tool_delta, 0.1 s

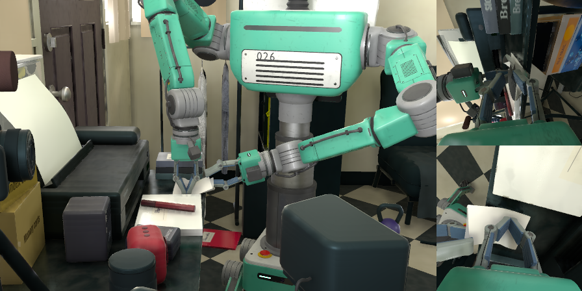R -75 436 1191, 1 100 0, -100 1 -9, 0. L -16 417 1228, -97 24 -9, 22 96 16, 18. Base. Camera 448, 0 26 97, 100 -1 0

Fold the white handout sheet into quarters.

R499501504500500500500 L499503483499500500500 B500500500
